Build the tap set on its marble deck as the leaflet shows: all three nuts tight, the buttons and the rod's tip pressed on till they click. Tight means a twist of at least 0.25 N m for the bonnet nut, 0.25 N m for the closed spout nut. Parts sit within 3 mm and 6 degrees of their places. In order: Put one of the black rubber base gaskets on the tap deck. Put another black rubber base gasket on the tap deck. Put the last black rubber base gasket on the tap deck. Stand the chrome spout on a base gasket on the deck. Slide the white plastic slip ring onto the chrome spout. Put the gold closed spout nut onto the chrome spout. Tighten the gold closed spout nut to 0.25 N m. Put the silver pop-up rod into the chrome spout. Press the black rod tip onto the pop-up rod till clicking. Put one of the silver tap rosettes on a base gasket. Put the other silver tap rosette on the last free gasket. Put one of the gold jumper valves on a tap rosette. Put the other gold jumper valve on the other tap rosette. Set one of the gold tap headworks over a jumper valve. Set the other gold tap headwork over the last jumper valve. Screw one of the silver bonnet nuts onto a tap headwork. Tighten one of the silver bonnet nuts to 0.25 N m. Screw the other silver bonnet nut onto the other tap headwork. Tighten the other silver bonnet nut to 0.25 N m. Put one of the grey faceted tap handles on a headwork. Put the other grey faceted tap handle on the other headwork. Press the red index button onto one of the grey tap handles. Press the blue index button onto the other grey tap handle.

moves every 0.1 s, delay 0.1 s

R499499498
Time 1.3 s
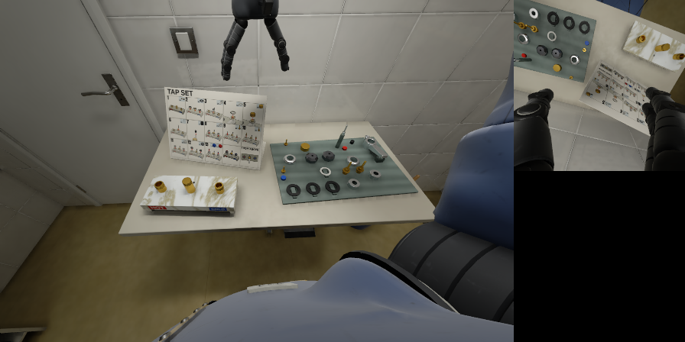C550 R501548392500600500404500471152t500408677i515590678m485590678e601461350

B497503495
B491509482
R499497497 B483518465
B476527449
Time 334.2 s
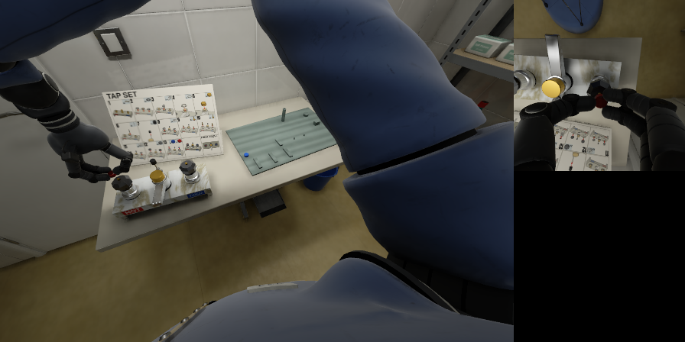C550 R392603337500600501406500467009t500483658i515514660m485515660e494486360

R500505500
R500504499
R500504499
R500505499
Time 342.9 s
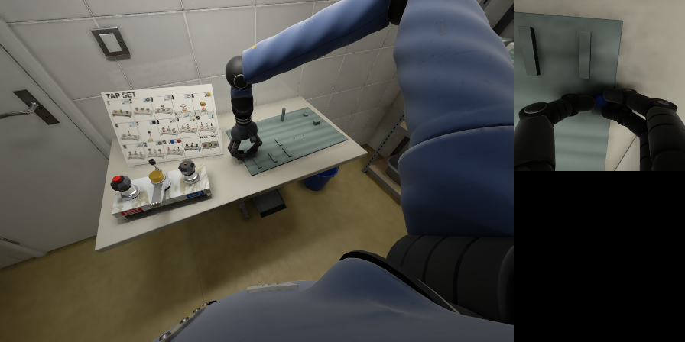C550 R489641397500600500411500455010t500482658i515515660m485514660e584507382

R480477482500501500500e488486498
R471470473
R465463469500502500500
R461460466499503500500
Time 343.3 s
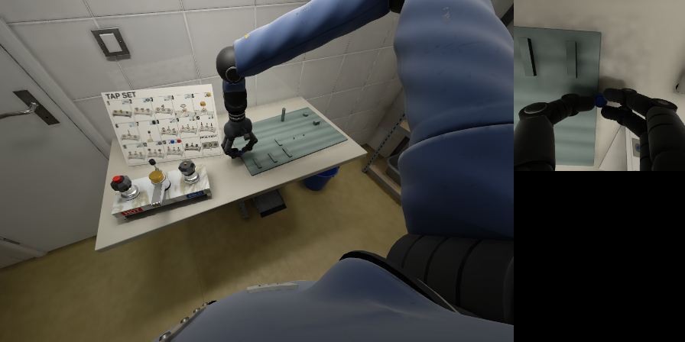C550 R482632390500600501410500456009t500482658i515515660m485514660e579501381

R461460465499504500500e470478495
R461459465499504500500e468474492
R459460464499504500500
R457465462499504500500
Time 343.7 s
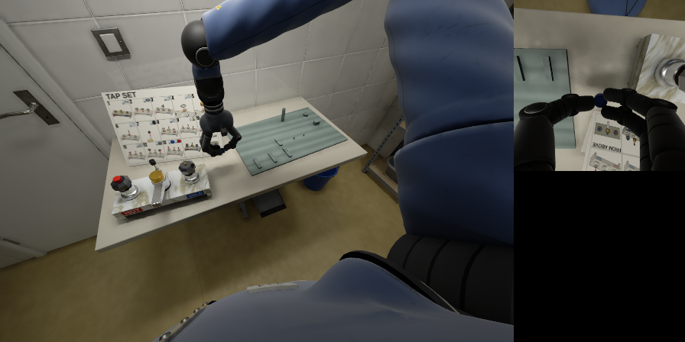C550 R466616377500600500408500461009t500482658i515515660m485514660e566490378

R457472461500504500500t500503499i500495497
R460480464e461489494
R465486468499502500500e465491494
R473490475
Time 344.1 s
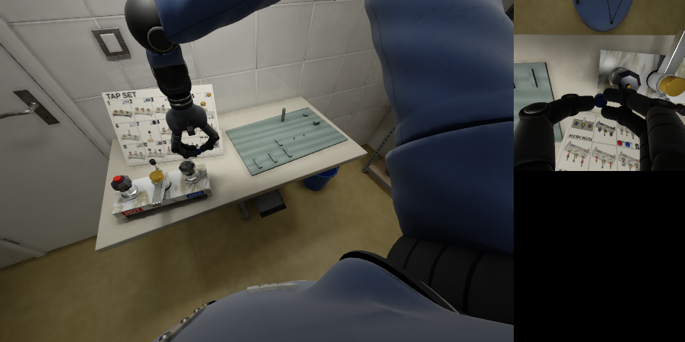C550 R449604362500600501406500466009t500482658i515515660m485514660e550483375

R482493484
R491496492
hold
hold
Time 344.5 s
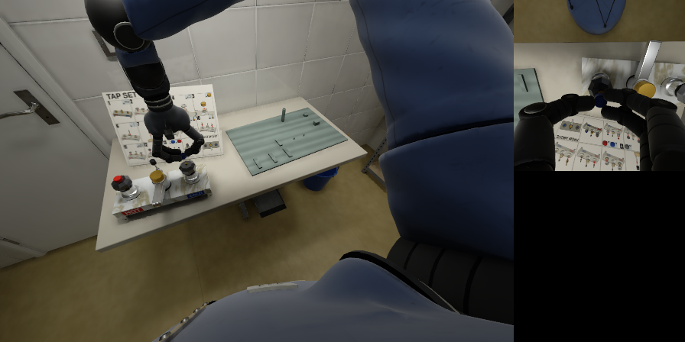C550 R441601355500600500406500467009t500482658i515515660m485514660e542481374

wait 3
R499499499
hold
hold
Rm500496498
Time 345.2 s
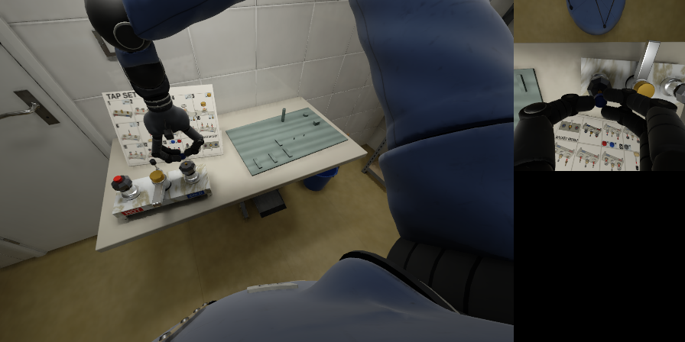C550 R441601355500600500406500467009t500482658i515515660m485514660e542482374

R499501498t500506497i500493496m500494497
R499503498t500508496i500491495m500492496
R499505498
R499505499t500508497
R499505499
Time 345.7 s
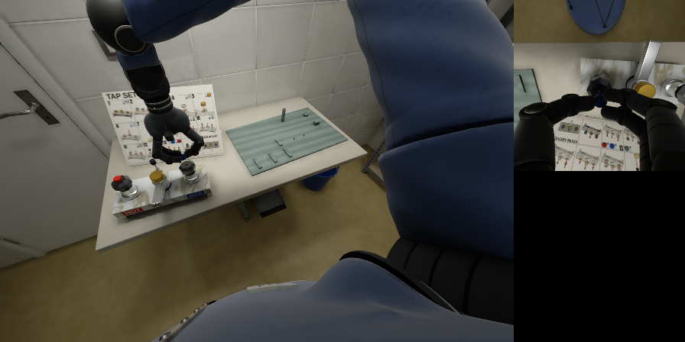C550 R441603354500600500406500467009t500483658i515514660m485513660e541483374

R499505499
R500505499
R500505498
R500505498
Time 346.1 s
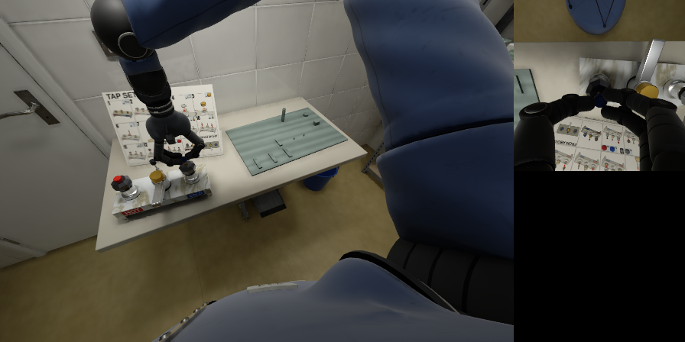C550 R441605355500600500406500467009t500483658i515514660m485513660e541484375

R499505498
R499505499
R499505499
R500505499
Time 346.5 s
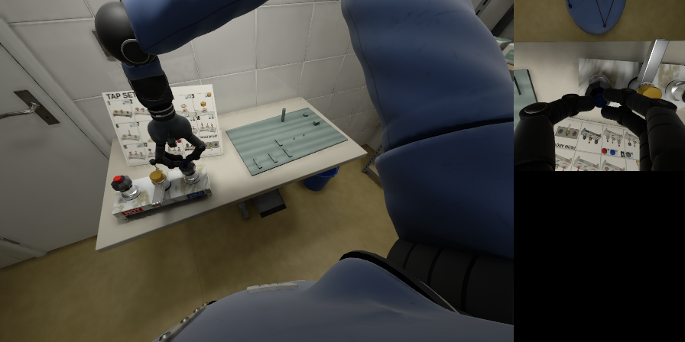C550 R441608354500600500406500467009t500483658i515514660m485513660e540486376

R500504499
R499505499
R499505499
R499507499
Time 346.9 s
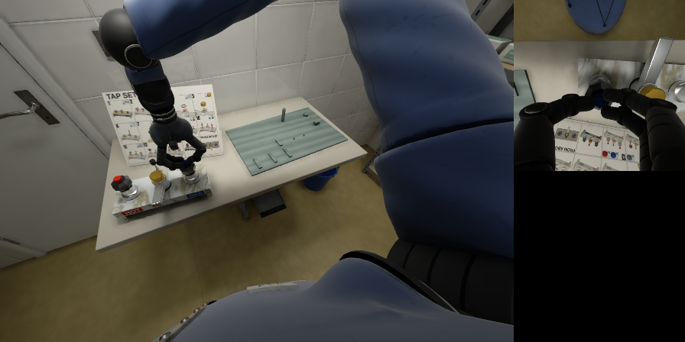C550 R441610354500600500406500467009t500482658i515514660m485513660e540487377

hold
Rt500509495i500493497
hold
R500506499
R499499499500500500500
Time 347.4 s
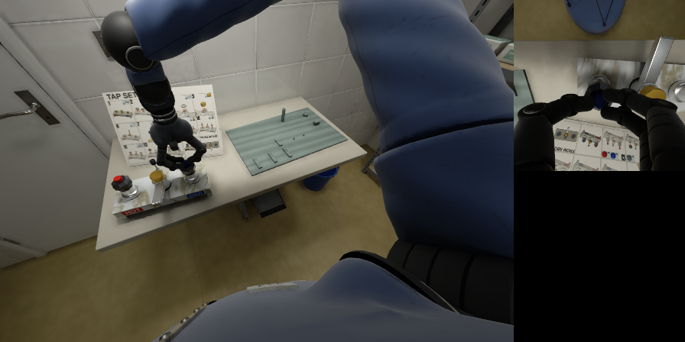C549 R440611355500600500406499467009t500482657i515514659m485513659e540488377

hold
hold
hold
hold
R499499499
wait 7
Rt500506498i500494498m500495498
Rt500502499i500498499m500498499
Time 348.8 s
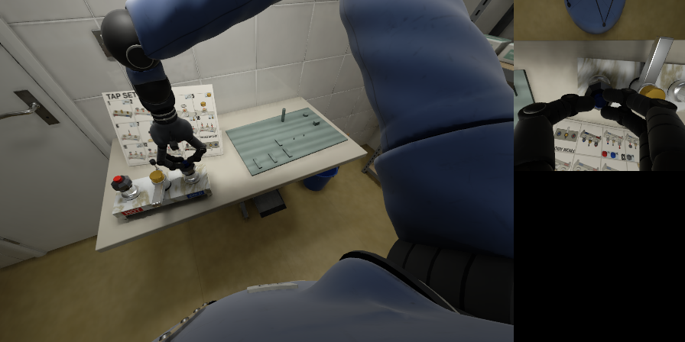C550 R441610354499600500406499467009t500482657i515514660m485513660e540488377

Rt500499500i500501500m500501500
Rt500498500i500503500m500503500
Rt500497500i500504500m500504500
Rt500496500i500506500m500506500
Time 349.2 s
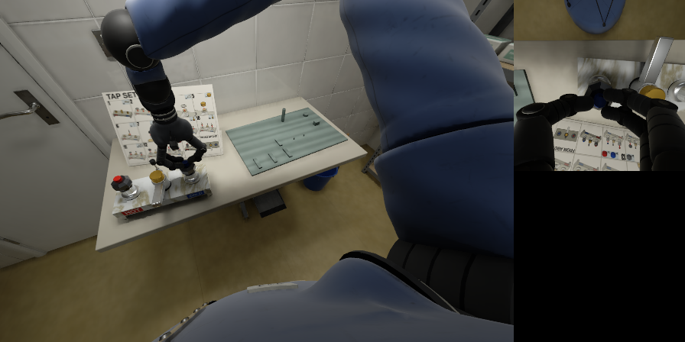C550 R441610355499600500406499467012t500480658i515516660m485514660e540488377

Rt500494501i500507500m500507500
Ri500505500
Rt500499500
Rt500501500
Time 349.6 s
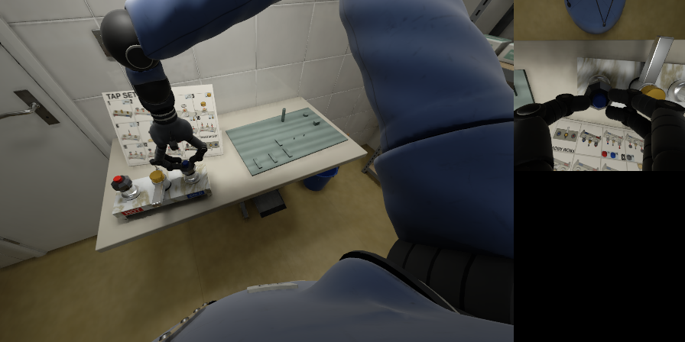C550 R441610354499600500406499467025t500474658i515522660m485521660e540488377

R500498498
R500495498
R501488499t500496500i500505500m500506500
R504475501t500488501i500513502m500514502
R510463502t500485507i500515507m500515507
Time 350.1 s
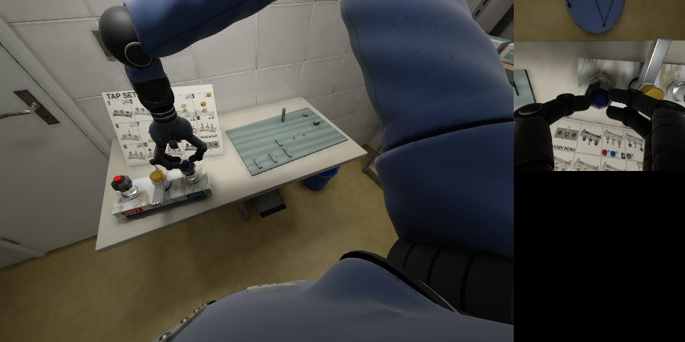C550 R441608354499600500406499467025t500475658i515523660m485523660e541487377

R519456505500500499500t500486509i500511507m500511507e528475488
R527457507i500508507m500508507e534475487
R527466508e533475485
R523476507t500497503e526472482
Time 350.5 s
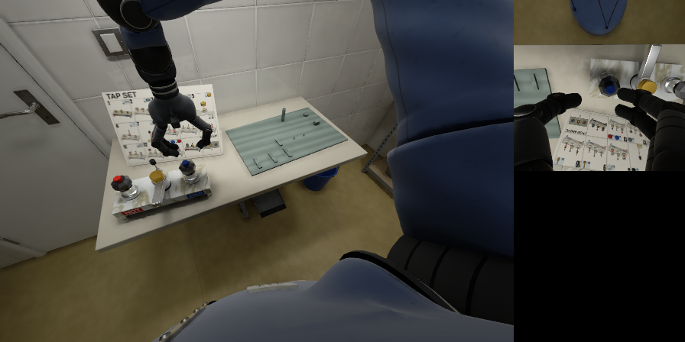C550 R448592357500600500406500467057t500459666i515538667m485538667e552477372

R512487503500500499500t500500501e513480486
Re504492495
Rt500502498
Rt500501499
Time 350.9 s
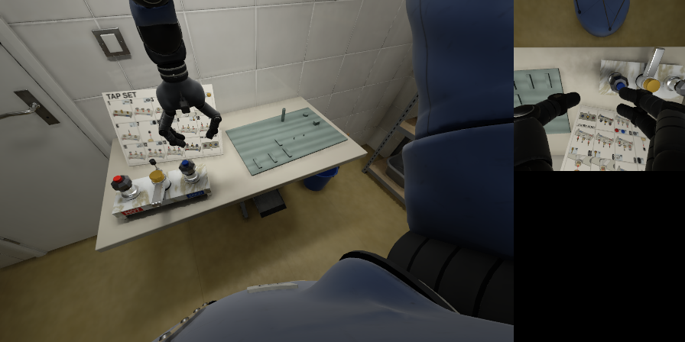C550 R454585359500600500406500467061t500457669i515541669m485541669e558469367

R500499499t500500499
hold
hold
R500499499
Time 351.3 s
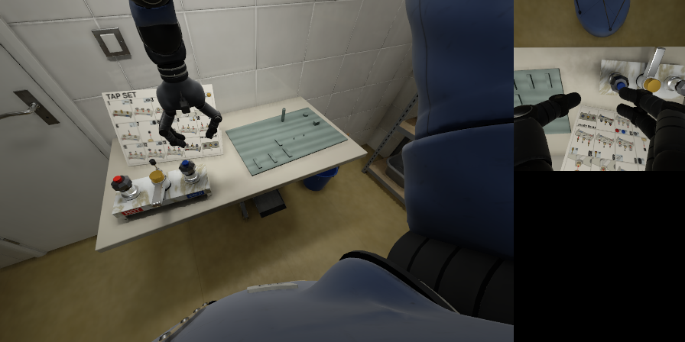C550 R455586359500600500406500467060t500458668i515541669m485541669e559469366

R500499499
hold
hold
hold
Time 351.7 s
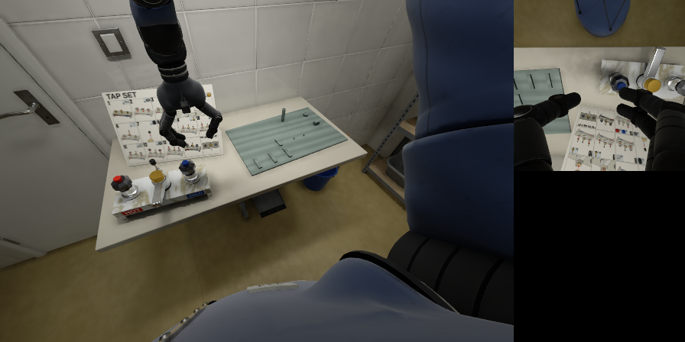C550 R455586359500600500406500467060t500458667i515541669m485541669e559469367

hold
hold
hold
hold
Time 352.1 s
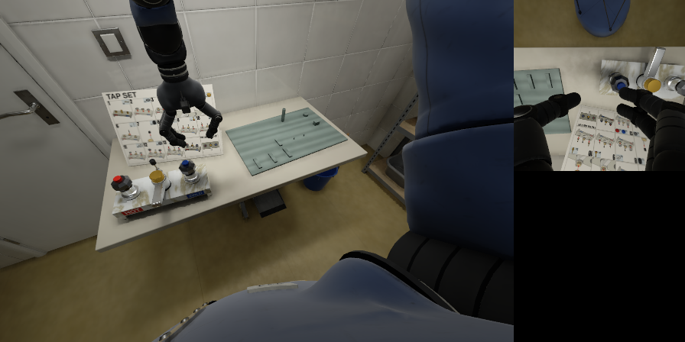C550 R455586359500600500406500467060t500458667i515541669m485541669e559469367

hold
hold
hold
hold
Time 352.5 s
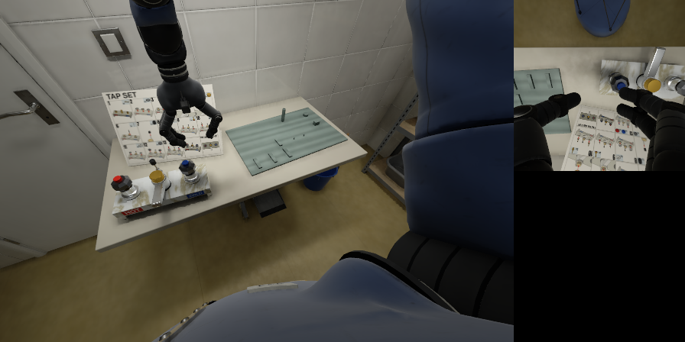C550 R455586359500600500406500467060t500458667i515541669m485541669e559469367

done
